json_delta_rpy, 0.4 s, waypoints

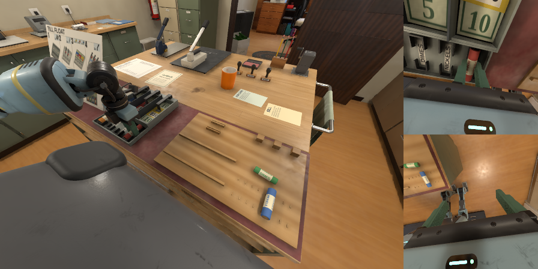R 322 -288 257, 0 0 -100, 0 -100 0, 110. L 351 452 21, 0 0 -100, 0 -100 0, 19. Base. Head 32 49. Camera 190 41 402, 56 35 -75, 52 -85 0

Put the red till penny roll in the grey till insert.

{"right": {"position": {"x": -0.1, "y": -0.1, "z": 0.0}}, "left": {"position": {"x": -0.2, "y": 0.0, "z": -1.9}, "grip": 0.00}, "head": {"pan": -0.1, "tilt": 0.0}}
